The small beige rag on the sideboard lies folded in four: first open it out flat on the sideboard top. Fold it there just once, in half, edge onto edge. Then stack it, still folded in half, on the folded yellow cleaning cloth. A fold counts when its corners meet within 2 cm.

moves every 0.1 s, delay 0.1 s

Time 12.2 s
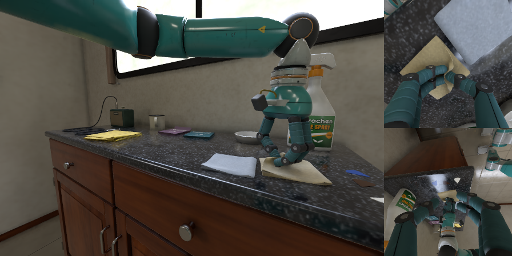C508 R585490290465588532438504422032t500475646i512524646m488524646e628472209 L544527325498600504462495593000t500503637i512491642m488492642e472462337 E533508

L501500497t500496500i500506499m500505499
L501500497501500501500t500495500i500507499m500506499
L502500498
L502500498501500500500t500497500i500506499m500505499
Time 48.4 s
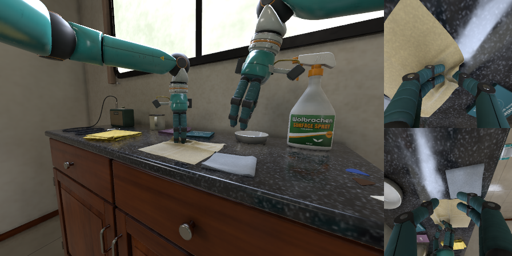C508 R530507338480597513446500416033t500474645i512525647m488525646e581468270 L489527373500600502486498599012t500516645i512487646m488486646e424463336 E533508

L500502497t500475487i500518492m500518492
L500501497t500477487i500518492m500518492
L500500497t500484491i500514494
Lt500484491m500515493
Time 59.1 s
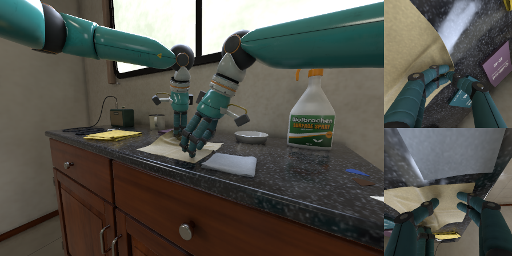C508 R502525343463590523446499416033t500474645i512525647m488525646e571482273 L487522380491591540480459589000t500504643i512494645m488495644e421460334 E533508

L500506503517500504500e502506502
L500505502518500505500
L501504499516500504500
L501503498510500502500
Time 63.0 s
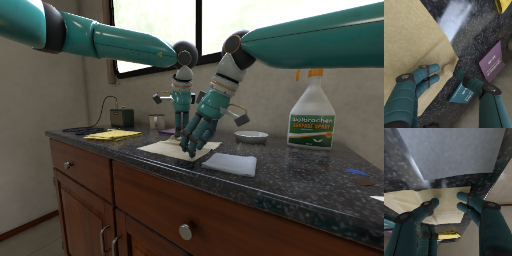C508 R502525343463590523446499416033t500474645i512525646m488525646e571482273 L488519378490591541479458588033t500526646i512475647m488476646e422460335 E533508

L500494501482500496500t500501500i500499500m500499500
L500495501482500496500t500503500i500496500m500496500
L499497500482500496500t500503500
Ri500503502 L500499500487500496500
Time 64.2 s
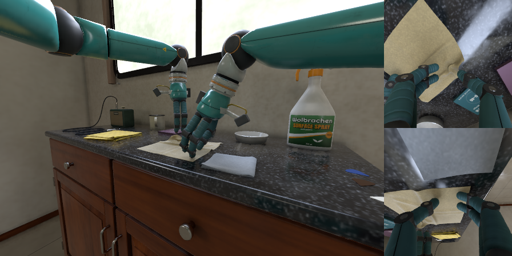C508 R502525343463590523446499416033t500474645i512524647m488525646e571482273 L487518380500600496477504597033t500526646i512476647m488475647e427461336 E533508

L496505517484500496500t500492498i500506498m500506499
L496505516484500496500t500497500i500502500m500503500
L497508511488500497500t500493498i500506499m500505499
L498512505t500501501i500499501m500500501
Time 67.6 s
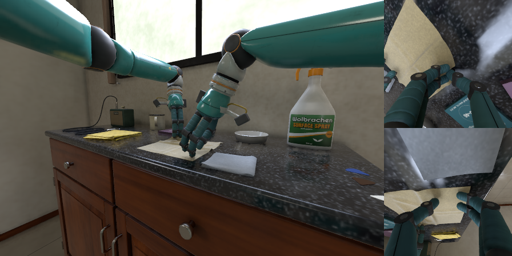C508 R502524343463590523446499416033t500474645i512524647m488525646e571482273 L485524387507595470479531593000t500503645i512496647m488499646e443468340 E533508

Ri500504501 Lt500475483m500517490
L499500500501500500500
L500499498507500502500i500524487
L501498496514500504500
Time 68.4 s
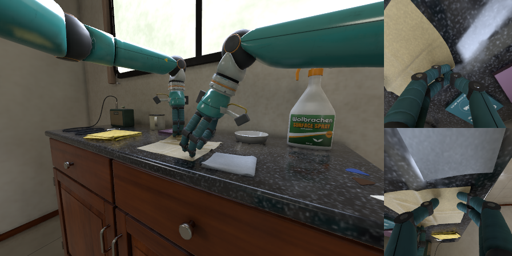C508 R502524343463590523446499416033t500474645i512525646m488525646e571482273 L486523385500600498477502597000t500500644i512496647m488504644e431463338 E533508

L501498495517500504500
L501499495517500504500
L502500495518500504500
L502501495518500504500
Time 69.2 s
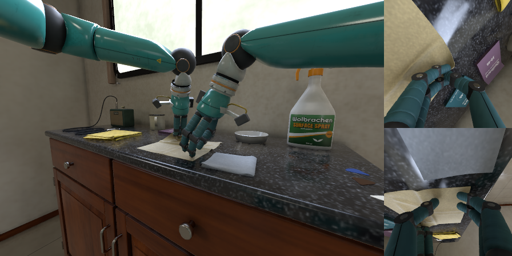C508 R502524343463590523446499416033t500474645i512525646m488525646e571482273 L487522381489586550481449584000t500500643i512497647m488503644e422460335 E533508

L501504496506500501500
L501506497495500499500
L501507497488500498500
L501506497485500497500
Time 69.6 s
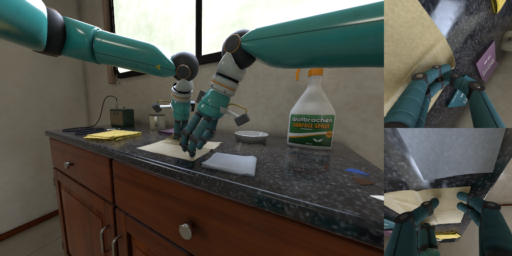C508 R502524343463590523446499416033t500474645i512525646m488525646e571482273 L487524380488584553481445581000t500500643i512497647m488503644e422461335 E533508

L501504498484500496500
L500502499483500496500
L500501500482500496500
L500501500482500495500e504497500
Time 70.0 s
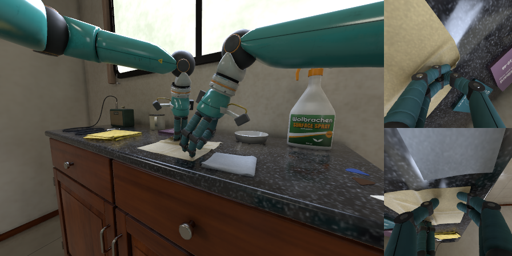C508 R502524343463590523446500416033t500474645i512525646m488525646e571482273 L487526378492595531479468592000t500500643i512497647m488503644e422461335 E533508

L500502500482500495500
Ri500503502 L500501501482500496500t500478485
L500502501482500496500
L500503501482500496500
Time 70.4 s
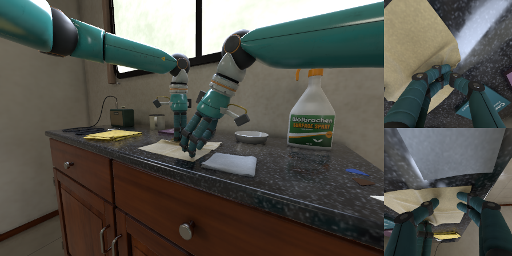C508 R502524343463590523446500416033t500474645i512524647m488525646e571482273 L488526378499600504477496597000t500499643i512497647m488503644e425461336 E533508

L500503501482500496500
L499504502483500496500
L499504502487500497500
L500505501492500498500
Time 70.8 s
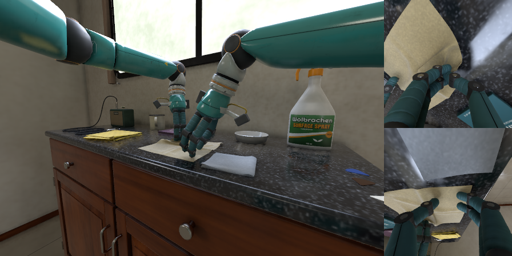C508 R502524343463590523446499416033t500474645i512524647m488525646e571482273 L488526378505597478478522595000t500498642i512499647m488503644e431465338 E533508

Ri500504501 L500505500496501499500
hold
hold
L499501500t500480487i500520488m500514492
L499497500t500487492i500514492m500509495
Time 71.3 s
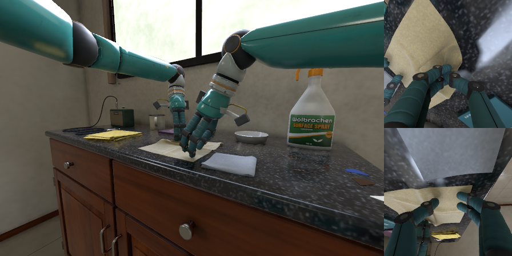C508 R502524343463590523446500416033t500474645i512524647m488525646e571482273 L488527378507596473479528594000t500498642i512499647m488504644e434466339 E533508

L499491502t500505500i500498498m500493501
L499486503t500509503i500495500m500491503
L499483505t500519504i500485501m500483503
L498483508t500516505i500489502m500491503
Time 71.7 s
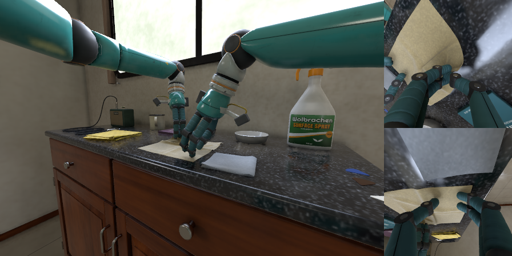C508 R502524343463590523446499416033t500474645i512525646m488525646e571482273 L488523378507596473479528594000t500499641i512499645m488500644e434465339 E533508

L498487509t500526505i500479502m500483503
L498492508t500517502i500485500m500483502
L499496505t500509500i500491500
Lt500502499
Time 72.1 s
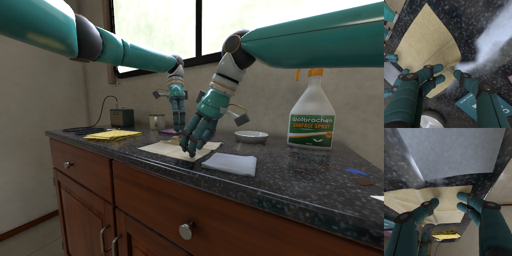C508 R502524343463590523446499416033t500474645i512525646m488525646e571482273 L487517381507596473479528594022t500522646i512481647m488485647e436463339 E533508

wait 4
L500501501
hold
L500501501
hold
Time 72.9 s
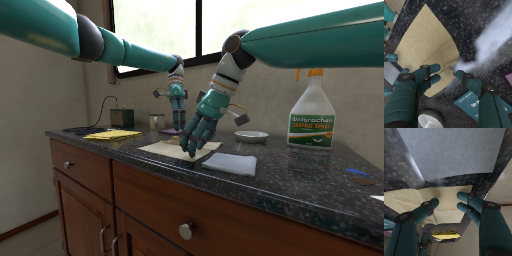C508 R502524343463590523446499416033t500474645i512525646m488525646e571482273 L487517382506596473479527594029t500524645i512478647m488478647e437463339 E533508

hold
R500500500 L498502500505505501500
R500496500 L496504500510510501500
R500487499 L495505500512512501500
R501478499i500499500 L495505500512512501500
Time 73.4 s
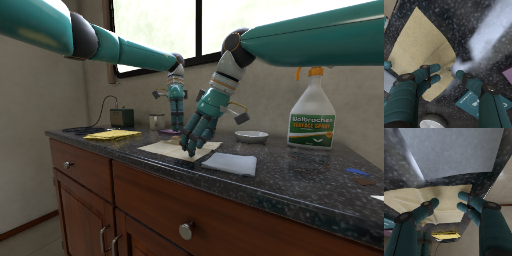C508 R502523343463590523446499416035t500474645i512527648m488525646e571481273 L485518382503598482488518598029t500524645i512478647m488478647e434462338 E533508

R508472498i500497499e508482499 L495505500512512501500
R516469495 L495506500512511501500
R525472492 L497511500507507501500
R532479489 L499516500502502500500
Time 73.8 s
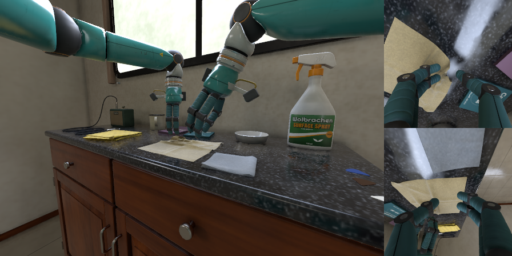C508 R507511341463590524446500416034t500474645i512525647m488525646e574475272 L483521383500600500505500600029t500524645i512478647m488478647e426461336 E533508

R537486487 L501515501
R538492487 L500511501
R533496488 L500507500
R525499491 L500504500
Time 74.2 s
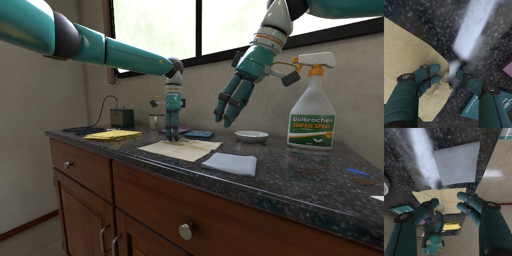C508 R523505336463590524446500416033t500474645i512525647m488525646e587474267 L483526383500600500505500600029t500524645i512478647m488478647e425463336 E533508

R513501496 L500504500
Lm500499500
hold
Lt500497500i500502500m500501500
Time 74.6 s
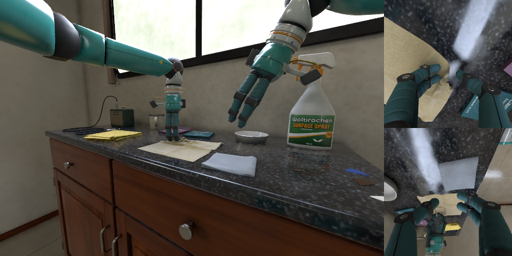C508 R528505334463590524446500416033t500474645i512525647m488525646e593474263 L483527383500600500505500600028t500524645i512478646m488478646e425463336 E533508

R500500500 Lt500495499i500503499m500504499
Lt500488496i500509497m500509497
Lt500482493i500514496m500514496
Lt500487495i500511497m500511497
Lt500509504i500493503m500493503
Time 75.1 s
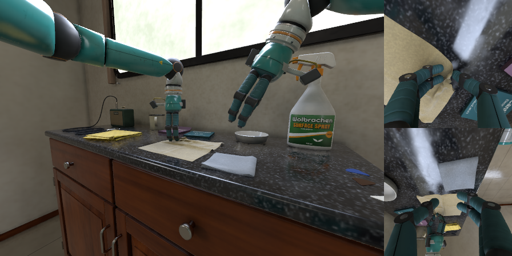C508 R528505334463590523446500416033t500474645i512525647m488525646e592474263 L483527383500600500505500600009t500512642i512486644m488486644e425463336 E533508

hold
Lt500509504i500491504m500491504
Lt500504502i500495503m500494503
Lt500500501i500499501m500499501
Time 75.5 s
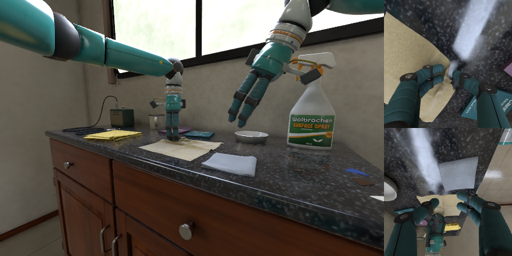C508 R528505334463590524446500416033t500474645i512525647m488525646e592474264 L483527383500600500505500600017t500518645i512483646m488483646e425463336 E533508

Lt500491497i500506498m500506498
Lt500482492i500513495m500513495
Lt500481491i500514494m500515494
Lt500490496i500508497m500508497
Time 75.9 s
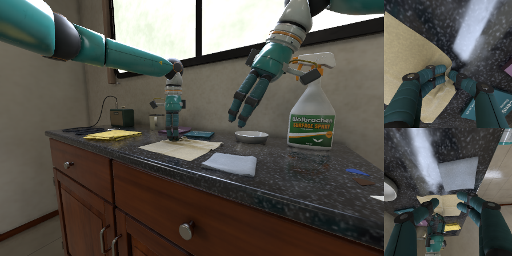C508 R528505334463590523446500416033t500474645i512525647m488525646e592474263 L483527383500600500505500600000t500506640i512491643m488491643e425463336 E533508

Lt500501502i500500501m500501501
Lt500498500i500503500m500503500
Lt500497500m500504500
Lt500489495i500510496m500510496
Lt500488494i500511496m500511495
Lt500484491i500514494m500515493
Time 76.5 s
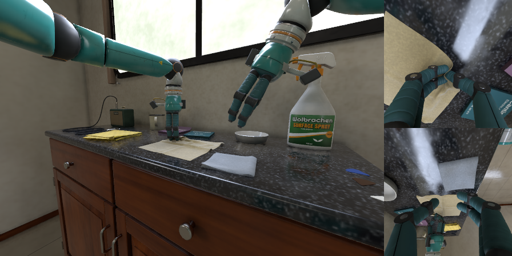C508 R528505334463590524446500416033t500474645i512525647m488525646e592474263 L483527383500600500505500600000t500504641i512494643m488493644e425463336 E533508

Lt500484491i500514494m500516493
Lt500483490i500514493
Li500514493
L500499500m500516492
L500495500
L501489499
L501483496i500514493
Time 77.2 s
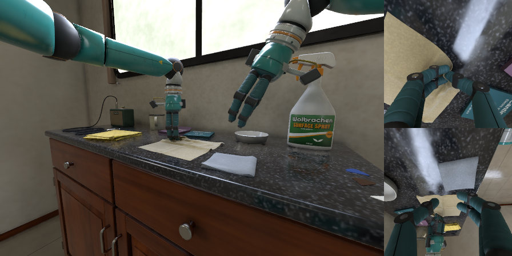C508 R528505334463590523446500416033t500474645i512525647m488525646e592474263 L483526383500600500505500600000t500503641i512495644m488494644e425463336 E533508

L501481493
L502481492t500483490
L502486494
L500494497
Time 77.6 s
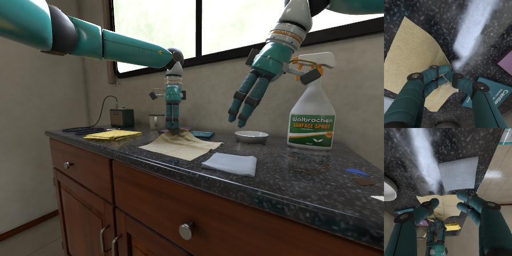C508 R528505334463590523446500416033t500474645i512525647m488525646e592474263 L484518380500600500505500600000t500503641i512495644m488494644e424460335 E533508

L500499499i500514493m500517492
hold
hold
Li500515493
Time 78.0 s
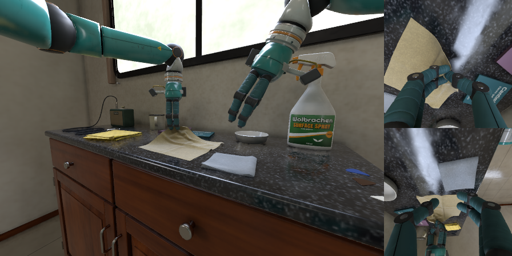C508 R528505334463590523446500416033t500474645i512525647m488525646e592474263 L484517379500600500505500600000t500503641i512495644m488494644e424459335 E533508

hold
L500499499
Lt500482489
hold
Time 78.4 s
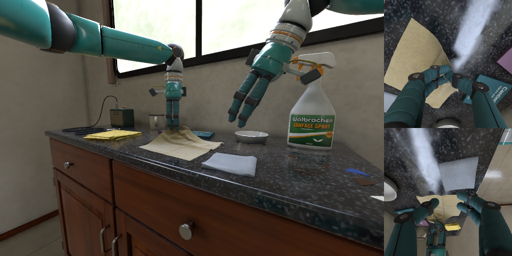C508 R528505334463590523446500416033t500474645i512525647m488525646e592474263 L484517379500600500505500600000t500503641i512496644m488494644e424459335 E533508

hold
Li500515492
Lm500518492
hold
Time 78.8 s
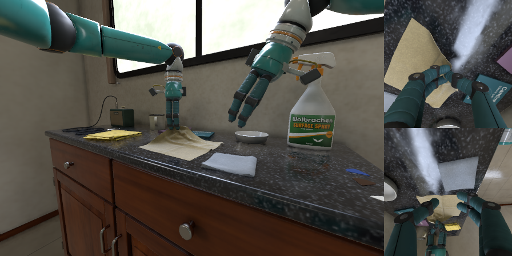C508 R528505334463590523446500416033t500474645i512525647m488525646e592474263 L484517379500600500505500600000t500502641i512496644m488494645e424459335 E533508

Lm500518491
hold
hold
hold
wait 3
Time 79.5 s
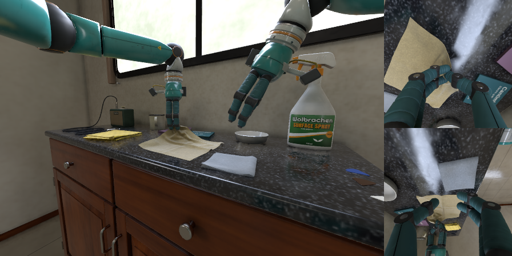C508 R528505334463590523446500416033t500474645i512525647m488525646e592474263 L484517379500600500505500600000t500502641i512496644m488494645e424459335 E533508

hold
L501491492503498500500
L503481482506496500500
L503479475508496500500
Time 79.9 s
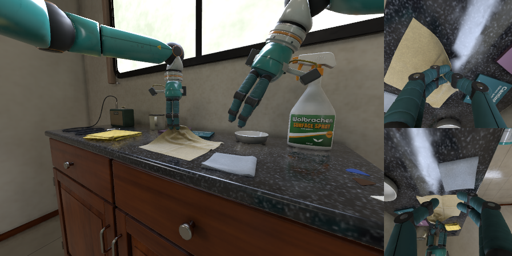C508 R528505334463590523446500416033t500474645i512525647m488525646e592474263 L484515378500600501504499600000t500501641i512496644m488494645e423459334 E533508

L504484472509496500500e485487491
L504490468509495500500
L505495465508495500500
L505504465509495501500
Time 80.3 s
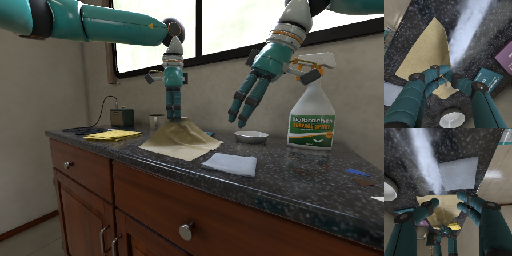C508 R528505334463590524446500416033t500474645i512525647m488525646e592474263 L486508366500599515497485599000t500501641i512496644m488494645e416454331 E533508

L505512466510496501500
L504520469511497501500
L504523473511499501500
L503523478510500501500
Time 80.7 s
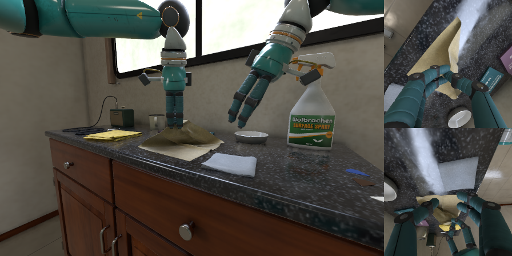C508 R528505334463590523446500416033t500474645i512525647m488525646e592474263 L488513351497595531492469595000t500501641i512496645m488494645e415454330 E533508

L502522483508500501500
L501517489506500501500
L501512494505500501500t500484490
L501505499503500500500t500490495i500510495m500513494
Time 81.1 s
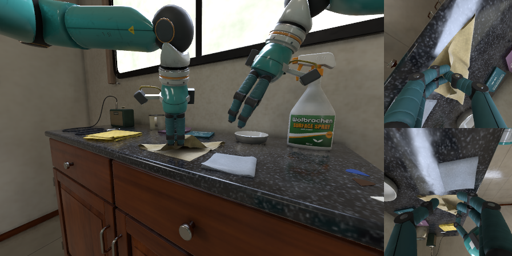C508 R528505334463590523446500416033t500474645i512525647m488525646e592474263 L489522344496590543492457590000t500501641i512496645m488494645e418458333 E533508

L500500502t500503501i500499499m500501499
L499498503t500513504i500491501m500493501
Lt500514505i500491502m500493501
L500498500t500518504i500487502m500488501
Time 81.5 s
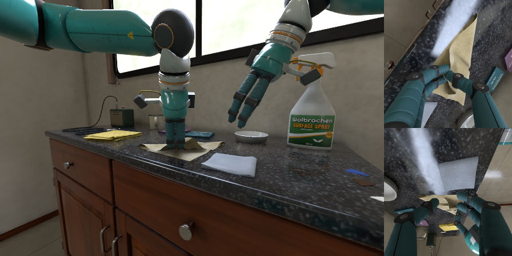C508 R528505334463590524446500416033t500474645i512525647m488525646e592474263 L489523344496589545492454589000t500505642i512493645m488492646e419459333 E533508

L501498498t500508502i500493501m500494501
L501497495499500500500t500506500i500493500m500493500
L500496494497500500500t500503500m500496500
L500493495493500499500t500504500i500496500m500495500e496490496
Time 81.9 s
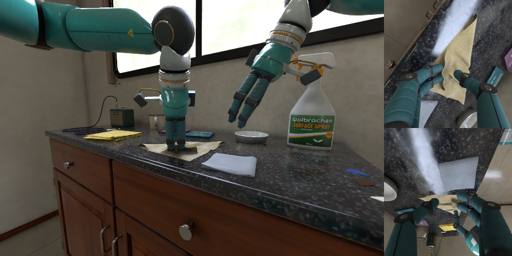C508 R528505334463590523446500416033t500474645i512525647m488525646e592474263 L489522343496589545492455589020t500520646i512482647m488482647e419458333 E533508

L500489496488500499500t500504500i500496500m500496500e494490495
L500484498485500499500m500497500e493493495
L500481501483500498500t500502500i500497500m500497500e492491494
L500480504481500498500e493492495
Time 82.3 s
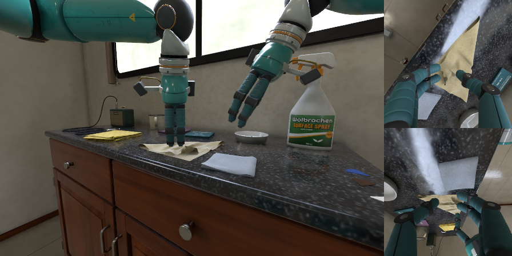C508 R528505334463590524446500416033t500474645i512525647m488525646e592474263 L489517341497595530492470595030t500524646i512477646m488477647e417455331 E533508

L500481507482500498500i500499500m500499500
L500484508486500499500
L499489507490500499500
L499495504494500499500
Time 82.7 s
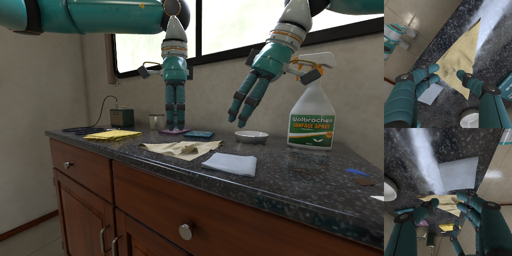C508 R528505334463590523446500416033t500474645i512525647m488525646e592474263 L489509343500600505491495599032t500525646i512475647m488475647e415452330 E533508

L500499502
hold
hold
L504507500501497501500t500495500i500504500m500504500
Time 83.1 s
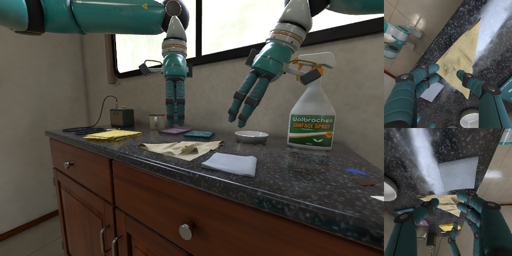C508 R528505334463590524446500416033t500474645i512525647m488525646e592474263 L489508344500600500491500600032t500525646i512475647m488475647e415452330 E533508

L508515500502495501500i500505500m500505500
L510518500503494500500t500495500i500505500m500505500
L509517500503494500500t500497499i500502499m500502499
L509517499502494500500t500490497i500507498m500507498
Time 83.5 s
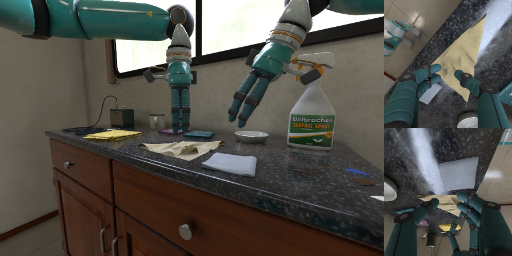C508 R528505334463590523446500416033t500474645i512525647m488525646e592474263 L492513344500600502485498599023t500520646i512480647m488480647e418454332 E533508

L509518500502494501500t500497499i500502500m500502500
L506519500t500493498i500505499m500505499
L502519500t500505501i500499501m500499501
L500516500t500505502
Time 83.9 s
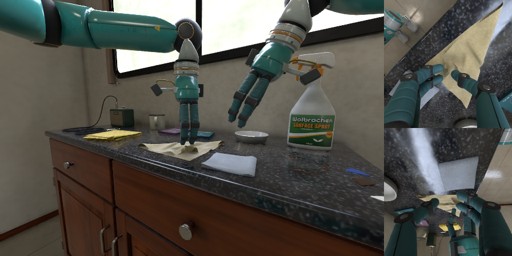C508 R528505334463590523446500416033t500474645i512525647m488525646e592474263 L495521344498600505478495597013t500514644i512484646m488484646e422457334 E533508

L500511500
L499506500t500502501
L500503500m500499500
hold
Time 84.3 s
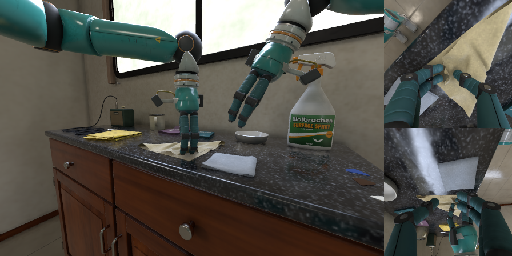C508 R528505334463590523446500416033t500474645i512525647m488525646e592474263 L495526344498600505478495597018t500519646i512483646m488483646e422459334 E533508

L500500500
Lt500499500
Lt500492498i500505499m500505499
Lt500486495i500510497m500510497
Lt500482492i500514495m500514495
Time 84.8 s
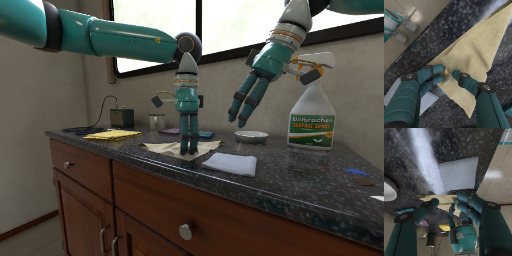C508 R528505334463590523446500416033t500474645i512525647m488525646e592474263 L495526344499600505478495597012t500514645i512485646m488485646e422459334 E533508

Lt500485493i500513495m500513495
Lm500509497
Lt500491496i500509497m500508497
Lt500488494i500512496m500511496
Lt500486493i500513495m500512495
Lt500484491i500514493m500513494
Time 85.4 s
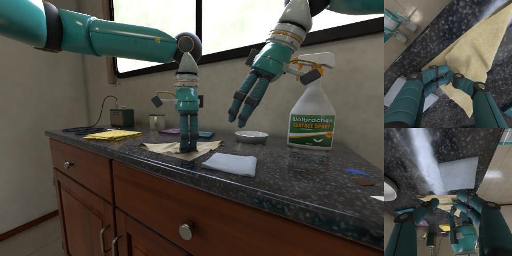C508 R528505334463590523446500416033t500474645i512525647m488525646e592474263 L495526344499600505478495597000t500503640i512495643m488495643e422459334 E533508

Lt500484491i500514493m500514494
Li500515493
Lt500484490m500514493
L500497500t500483490
L500493500i500515492m500514493
L500487502
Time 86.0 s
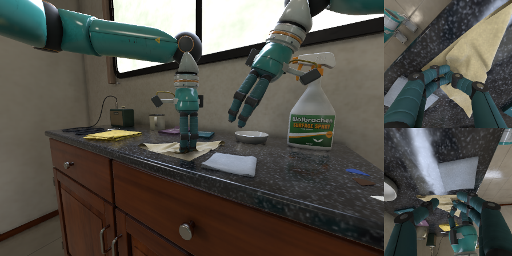C508 R528505334463590523446500416033t500474645i512525647m488525646e592474263 L495526344499600505478495597000t500502641i512496644m488497643e422459334 E533508

L499482504i500516492
L498480506t500483489m500515492
L498481507
L499488505
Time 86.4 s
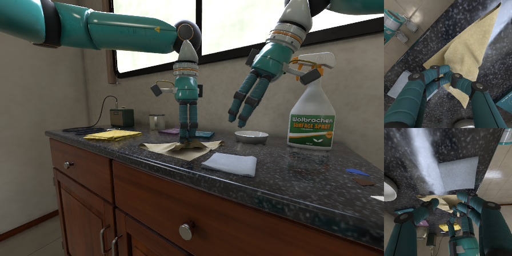C508 R528505334463590523446500416033t500474645i512525647m488525646e592474263 L495518346499600505478495597000t500501641i512496644m488497644e421457334 E533508

hold
Li500516491
hold
hold
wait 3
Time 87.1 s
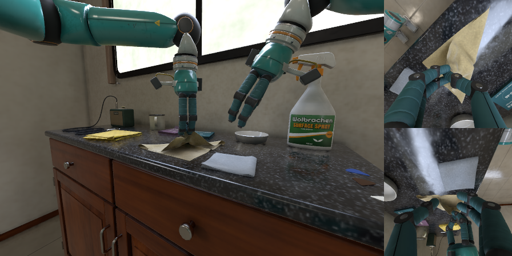C508 R528505334463590523446500416033t500474645i512525647m488525646e592474263 L494516347498600505478495597000t500500641i512496645m488497644e421456334 E533508

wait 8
L499487515498500499500
R498501501500500499500 L497474530496500499500
R489504505499500495500 L496472539495500499500e508491501
R479508509498501490500 L496478544494500498500e514495504
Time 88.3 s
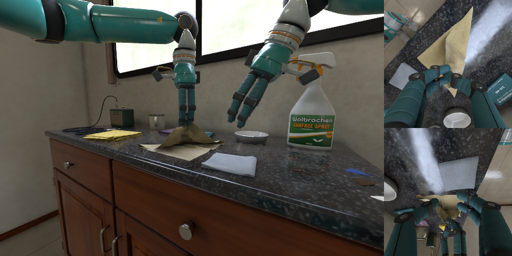C508 R527506334465591523446500416033t500474645i512525647m488525646e592474264 L494508355500600501478499597000t500500641i512496645m488497644e422455334 E533508

R474510512497501488500 L495489548494500498500
R473510512497501488500 L495502549494500499500
R474510511497501487500e455484516 L496516548494500499500
R474510511497501487500 L496526544494500499500
